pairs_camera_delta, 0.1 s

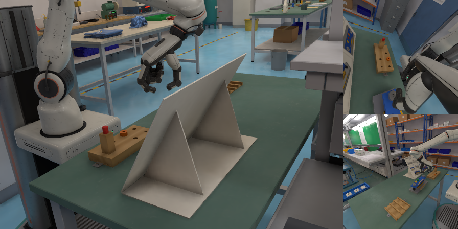R -35 -78 1118, 8 92 38, -97 17 -20, 19, tips 24 38 154, 24 95 156, 9 61 105, -14 57 94, -30 56 85. Base. Camera 465, -7 -92 -37

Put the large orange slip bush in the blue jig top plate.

position x=-37 y=+20 z=-33 rotation rx=-0.5 ry=-0.1 rz=+0.8 grip=+1 thumb thumb_x=+0 thumb_y=+0 thumb_z=+0 index index_x=+0 index_y=+0 index_z=+0 middle middle_x=+0 middle_y=+0 middle_z=-1 ring ring_x=+0 ring_y=+0 ring_z=+0 little little_x=+0 little_y=+0 little_z=+0 | base forward=+0 left=+0 turn_left=+0.0
